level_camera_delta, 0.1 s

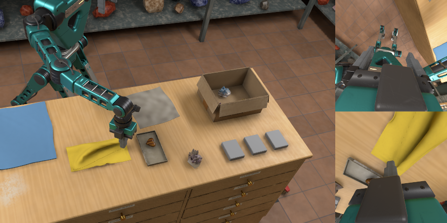R 1 1290 947, 7 100 -6, -92 9 37, 0. L -121 1002 1470, 0 100 0, -42 0 -91, 94. Camera 1319, 10 74 66, 99 -14 0

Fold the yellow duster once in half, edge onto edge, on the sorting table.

R504500500498496503523 L500500500
